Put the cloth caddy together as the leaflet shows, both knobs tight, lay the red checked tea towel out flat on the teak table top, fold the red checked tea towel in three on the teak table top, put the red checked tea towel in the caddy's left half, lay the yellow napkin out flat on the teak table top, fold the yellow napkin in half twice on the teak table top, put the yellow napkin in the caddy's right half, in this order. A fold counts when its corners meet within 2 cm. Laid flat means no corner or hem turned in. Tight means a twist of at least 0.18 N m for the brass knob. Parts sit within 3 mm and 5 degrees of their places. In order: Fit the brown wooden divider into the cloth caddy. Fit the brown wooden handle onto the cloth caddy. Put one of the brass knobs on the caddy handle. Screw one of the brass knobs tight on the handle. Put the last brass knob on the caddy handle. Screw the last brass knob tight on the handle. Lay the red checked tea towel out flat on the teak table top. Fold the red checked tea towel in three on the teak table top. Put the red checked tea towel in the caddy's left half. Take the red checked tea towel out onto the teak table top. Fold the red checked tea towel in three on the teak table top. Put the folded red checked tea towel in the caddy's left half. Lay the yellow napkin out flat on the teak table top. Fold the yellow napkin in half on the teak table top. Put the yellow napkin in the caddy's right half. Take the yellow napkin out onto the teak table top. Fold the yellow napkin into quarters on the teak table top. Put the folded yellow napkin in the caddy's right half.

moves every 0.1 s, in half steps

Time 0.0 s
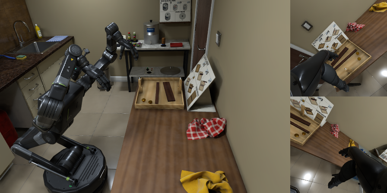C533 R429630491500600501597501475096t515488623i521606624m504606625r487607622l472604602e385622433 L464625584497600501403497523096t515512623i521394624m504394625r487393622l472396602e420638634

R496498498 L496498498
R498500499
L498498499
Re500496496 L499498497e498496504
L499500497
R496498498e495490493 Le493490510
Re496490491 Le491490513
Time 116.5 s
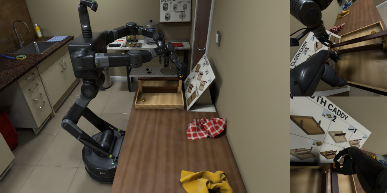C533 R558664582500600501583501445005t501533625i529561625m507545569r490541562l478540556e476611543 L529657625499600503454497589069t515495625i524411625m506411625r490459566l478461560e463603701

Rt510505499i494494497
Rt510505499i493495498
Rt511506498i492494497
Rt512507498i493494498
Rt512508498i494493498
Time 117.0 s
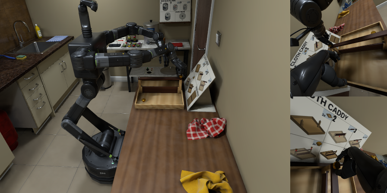C533 R558664582500600501583501445012t508528625i520565626m507545569r490541562l478540556e476611543 L529657625499600503454497589069t515495625i524411625m506411625r490459566l478461560e463603701

Ri495492498
Rt505500500i496501500
Rt503498500i498503500
Rt502496500i500505500
Rt499497500i502504500
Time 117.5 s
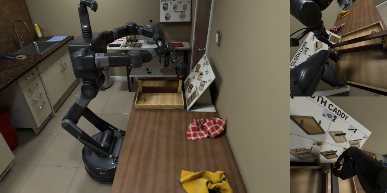C533 R558664582500600501583501445018t514524625i515570626m507545569r490541562l478540556e476611543 L529657626499600503454497589069t515495625i524411625m506411625r490459566l478461560e463603701

Rt492499500i508501500
Rt486504500i514497500
Rt484508499i515493500
Rt490509499i510492500
Rt498509499i501491499
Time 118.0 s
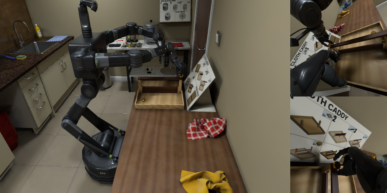C533 R558664582500600501583501445009t497530625i533564626m507545569r490541562l478540556e476611543 L529657626499600503454497589069t515495625i524411625m506411625r490459566l478461560e463603701

Rt506510500i495490498
Rt508510499i493489497
Rt509506500i495493498
Rt509505500
Rt510504500i495494498
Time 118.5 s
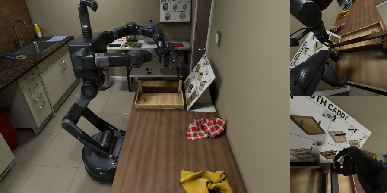C533 R558664582500600501583501445005t501533625i529561626m507545569r490541562l478540556e476611543 L529657625499600503454497589069t515495625i524411625m506411625r490459566l478461560e463603701

Rt511505499i494494497
Rt511505498i492494497
Rt511506498i492494497
Rt511508498i493493498
Rt511509498i495492498
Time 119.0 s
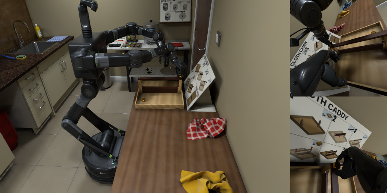C533 R558664582500600501583501445013t510528625i518566626m507545569r490541562l478540556e476611543 L529657625499600503454497589069t515495625i524411625m506411625r490459566l478461560e463603701

Ri497492498
Rt504498500i497502500
Rt502496500i499505500
Rt500496500
Rt495498500i505503500
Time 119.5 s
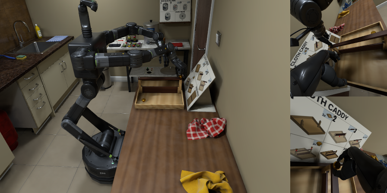C533 R558664582500600501583501445019t514524625i515571626m507545569r490541562l478540556e476611543 L529657626499600503454497589069t515495625i524411625m506411625r490459566l478461560e463603701

Rt488502500i512498500
Rt484506500i515494500
Rt487508499i513492500
Rt495509499i505492499
Rt504510499i498491498
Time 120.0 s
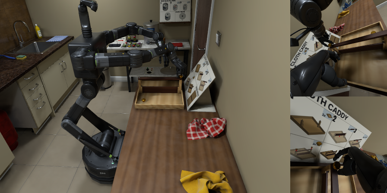C533 R558664582500600501583501445007t497532625i532562625m507545569r490541562l478540556e476611543 L529657625499600503454497589069t515495625i524411625m506411625r490459566l478461560e463603701

Rt508511500i494489498
Rt509507500i494492498
Rt509505500i495493498
Ri494494498
Rt510505499i494494497
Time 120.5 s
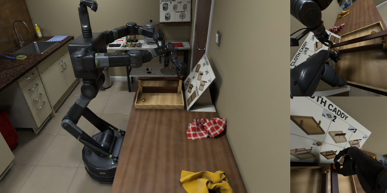C533 R558664582500600501583501445006t501532625i528562626m507545569r490541562l478540556e476611543 L529657625499600503454497589069t515495625i524411625m506411625r490459566l478461560e463603701

Rt511505499i493494497
Rt512506498i493494497
Rt512507498i493493497
Rt511508498i494492498
Rt510509498i496491498
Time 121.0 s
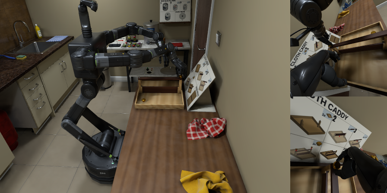C533 R558664582500600501583501445013t511528625i517566626m507545569r490541562l478540556e476611543 L529657625499600503454497589069t515495625i524411625m506411625r490459566l478461560e463603701

Rt504499500i496501500
Rt502497500i498504500
R498498499t501495500i499505500
Rt498497500i503504500
Rt491500500i509500500
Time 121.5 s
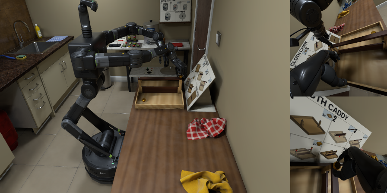C533 R558664582500600501583501445020t513523625i517571626m507545569r490541562l478540556e476611543 L529657626499600503454497589069t515495625i524411625m506411625r490459566l478461560e463603701

Rt485505500i515495500
Rt485508499i515492499
Rt491509499i508492499
Rt500510500i500491499
Rt507511500i495490499
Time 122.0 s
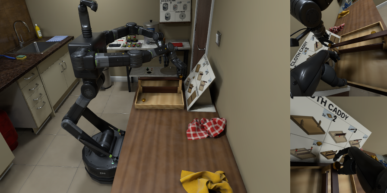C533 R558664582500600501583501445005t498533625i531560625m507545569r490541562l478540556e476611543 L529657626499600503454497589069t515495625i524411625m506411625r490459566l478461560e463603701

Rt509510500i494490498
Rt509506500i495493498
Rt509505500i495494498
Rt510505499i494494497
Rt511505499i493495497
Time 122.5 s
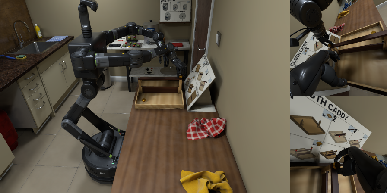C533 R558664582500600501583501445007t501531625i527562626m507545569r490541562l478540556e476611543 L529657625499600503454497589069t515495625i524411625m506411625r490459566l478461560e463603701

Rt512506498i493495497
Rt513507498i493494497
Rt512508498i494493498
Rt511509498i495492498
hold
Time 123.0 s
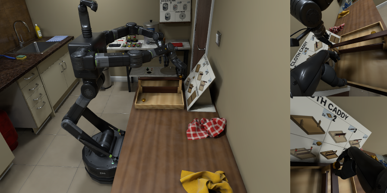C533 R558664582500600501583501445014t512527625i517566625m507545569r490541562l478540556e476612543 L529657625499600503454497589069t515495625i524411625m506411625r490459566l478461560e463603701

Rt503498500i497503500
Rt502496500i499505500
Rt500496500i501505500
Rt494498500i506502500
Rt487503500i512498500
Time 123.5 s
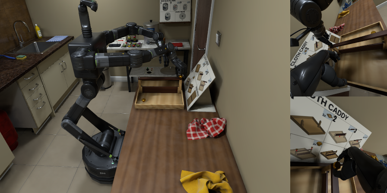C533 R558664582500600501583501445020t511523625i519571626m507545569r490541562l478540556e476611543 L529657626499600503454497589069t515495625i524411625m506411625r490459566l478461560e463603701

Rt484507500i515493500
Rt488509499i511492500
Rt497509499i504491499
Rt505511499i497490498
Rt509511500i494490498
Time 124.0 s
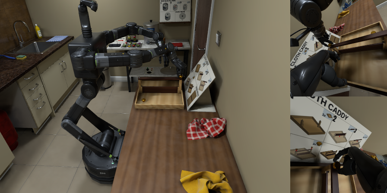C533 R558664582500600501583501445004t499534625i531560625m507545569r490541562l478540556e476611543 L529657626499600503454497589069t515495625i524411625m506411625r490459566l478461560e463603701

Rt509506500
Ri495494498
Rt509505500i494494498
Rt510505499i493495497
Rt512505498i493495497
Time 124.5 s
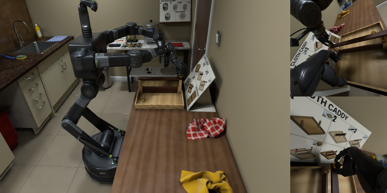C533 R558664582500600501583501445008t502531625i525563626m507545569r490541562l478540556e476611543 L529657626499600503454497589069t515495625i524411625m506411625r490459566l478461560e463603701

Rt512506498i493494497
Rt513507498i494493498
Rt511509498i494492498
Rt509510498i496492498
Rt504499500i497502500
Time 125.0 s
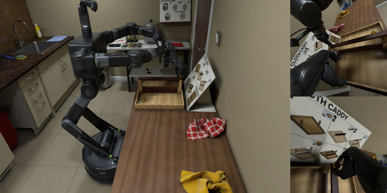C533 R558664582500600501583501445014t513527625i515566626m507545569r490541562l478540556e476611543 L529657625499600503454497589069t515495625i524411625m506411625r490459566l478461560e463603701

Rt502496500i499504500
Rt501496500i500505500
Rt497497500i504503500
Rt490501500i511500500
Rt485506500i515495500
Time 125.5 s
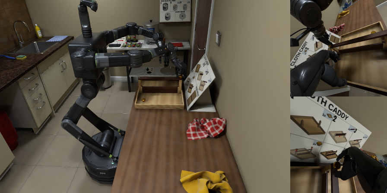C533 R558664582500600501583501445019t507523625i522570626m507545569r490541562l478540556e476611543 L529657626499600503454497589069t515495625i524411625m506411625r490459566l478461560e463603701

Rt486509499i514492500
Rt493509499i507492499
Rt502510500i499491499
Rt507510500i494490498
Rt509507500i494492498
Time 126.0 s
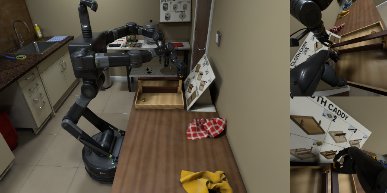C533 R558664582500600501583501445004t499534625i530560625m507545569r490541562l478540556e476611543 L529657626499600503454497589069t515495625i524411625m506411625r490459566l478461560e463603701

hold
Rt509505500i495494498
Rt510505500i494495498
R496498498t511505499i493495498
Rt512506498i493495497
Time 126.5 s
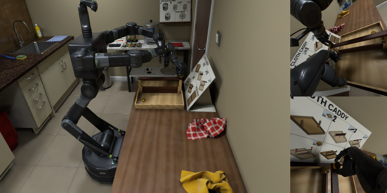C533 R558664582500600501583501445009t504530625i524563626m507545569r490541562l478540556e476611543 L529657626499600503454497589069t515495625i524411625m506411625r490459566l478461560e463603701

Rt512507497i493494497
Rt512508497i494493497
Rt510510498i495492498
Rt505500500i496501500
Rt503498500i498503500
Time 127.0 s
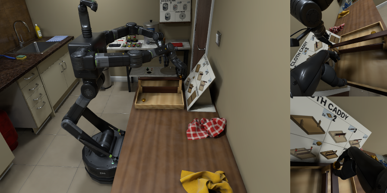C533 R558664582500600501583501445015t513526625i515567625m507545569r490541562l478540556e476612543 L529657625499600503454497589069t515495625i524411625m506411625r490459566l478461560e463603701

Rt502496500i499505500
Rt499497500i502504500
Rt493499500i508502500
Rt486504500i514497500
Rt484508500i515493500
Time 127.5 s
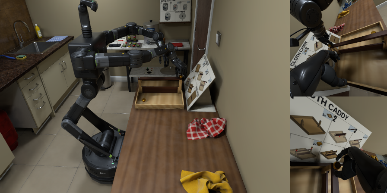C533 R558664582500600501583501445018t504524625i526569626m507545569r490541562l478540556e476611543 L529657626499600503454497589069t515495625i524411625m506411625r490459566l478461560e463603701

Rt490509499i510491500
Rt499510499i502491499
Rt506511500i496490498
Rt508510500i493490498
Rt509506500i495493498
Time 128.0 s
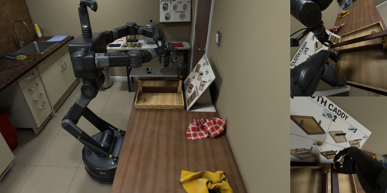C533 R558664582500600501583501445003t499534625i529560625m507545569r490541562l478540556e476611543 L529657626499600503454497589069t515495625i524411625m506411625r490459566l478461560e463603701

Rt509505500i495494498
Rt510505500i495494498
Rt511505499i494495498
Rt511506498i493495497
Rt512506498i493494497
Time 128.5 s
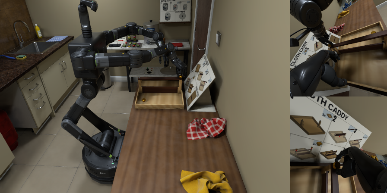C533 R558664582500600501583501445010t505529625i523564625m507545569r490541562l478540556e476611543 L529657625499600503454497589069t515495625i524411625m506411625r490459566l478461560e463603701

Rt512508497i493493497
Rt511509498i494492498
Ri496492498
Rt504499500i497502500
Rt502496500i499505500
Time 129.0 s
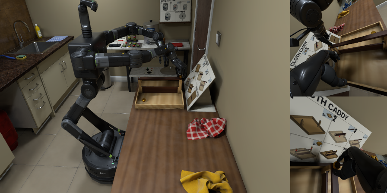C533 R558664582500600501583501445016t514525625i515567625m507545569r490541562l478540556e476612543 L529657625499600503454497589069t515495625i524411625m506411625r490459566l478461560e463603701

Rt501496500i501505500
Rt495498500i505503500
Rt488502500i512499500
Rt484507500i515494500
Rt486508499i513492500
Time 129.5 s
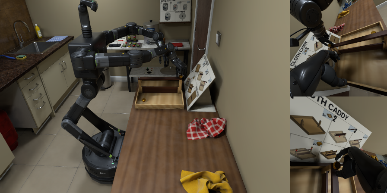C533 R558664582500600501583501445015t500526626i529567626m507545569r490541562l478540556e476611543 L529657626499600503454497589069t515495625i524411625m506411625r490459566l478461560e463603701

Rt495509499i505491499
Rt504510500i498490499
Rt508511500i493489498
Rt509507500i494493498
Rt509506500
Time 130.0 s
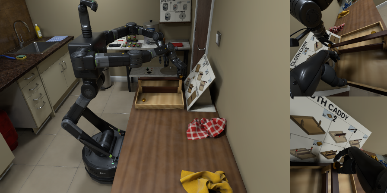C533 R558664582500600501583501445004t500534625i529560626m507545569r490541562l478540556e476611543 L529657626499600503454497589069t515495625i524411625m506411625r490459566l478461560e463603701

Rt509505500i495494498
Rt510505499i494495498
Rt511506498i493495497
Rt512506498i493494497
Rt511507497i493493497
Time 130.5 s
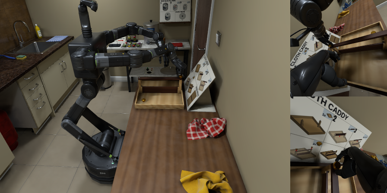C533 R558664582500600501583501445012t507528625i522564625m507545569r490541562l478540556e476612543 L529657625499600503454497589069t515495625i524411625m506411625r490459566l478461560e463603701

Rt511509498i494493498
Rt509510498
Rt504500500i497502500
Rt502497500i498504500
Rt502496500i499505500
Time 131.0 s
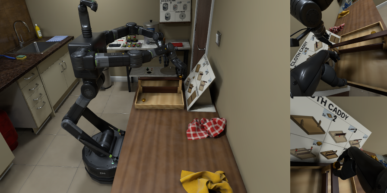C533 R558664582500600501583501445017t514525625i515569625m507545569r490541562l478540556e476612543 L529657626499600503454497589069t515495625i524411625m506411625r490459566l478461560e463603701

Rt498497500i503504500
Rt491500500i509500500
Rt485505500i515496500
Rt484508499i514492500
Rt491509499i508492499
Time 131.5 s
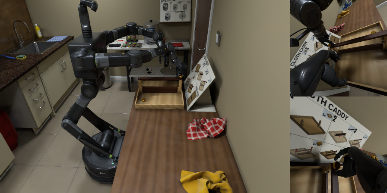C533 R558664582500600501583501445012t498528625i531566626m507545569r490541562l478540556e476611543 L529657626499600503454497589069t515495625i524411625m506411625r490459566l478461560e463603701

Rt500510500i500491499
Rt507511500i495490498
Rt509510500i494490498
Rt509506500i495493498
Rt510505500i495494498
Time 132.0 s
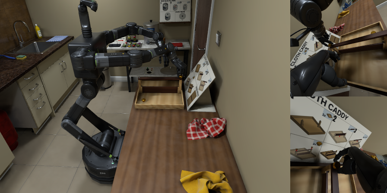C533 R558664582500600501583501445005t500533625i529561625m507545569r490541562l478540556e476611543 L529657626499600503454497589069t515495625i524411625m506411625r490459566l478461560e463603701

Rt510505500i494494498
Rt511505499i494495498
R496498498t511506498i493494497
Rt512507497i493494497
Rt511508497i493493497
